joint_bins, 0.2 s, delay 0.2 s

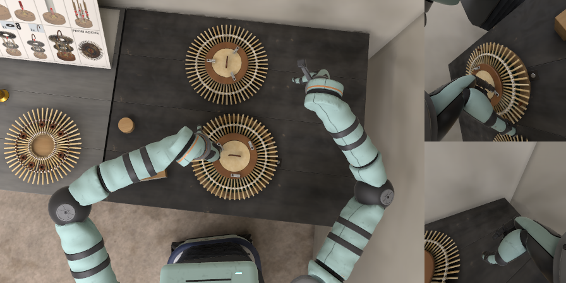R joints 95 65 -39 81 104 -123 154, 711 -304 130, 32 44 -84, 32 -88 -35, 19, tips 13 18 105, 13 61 105, 5 36 62. L joints 125 45 -83 92 -90 74 75, 576 -39 77, 61 -11 -79, 70 54 47, 55, tips 13 7 104, 13 -85 105, 5 -36 63. Torso joints 74. Base. Camera 430 -30 1137, 13 -1 -99, -11 -99 0

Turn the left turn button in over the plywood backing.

128 128 128 128 128 128 128 60 128 128 128 128 128 128 128 128 128 128 126 128 125 128 129 127 174 128 128 128 128 128 128 128 128 128 128 128 128 128
